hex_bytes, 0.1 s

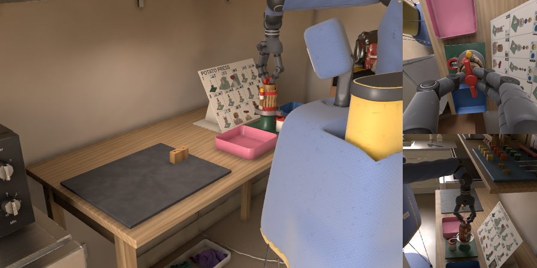R 298 398 1653, 1 100 0, -59 0 81, 16, tips 0 -20 176, 15 15 177, -15 23 177. Base. Camera 645, 0 37 93, 100 0 0

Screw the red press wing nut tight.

8018088007FF8028ABFD3800800800800800800800800800800800800
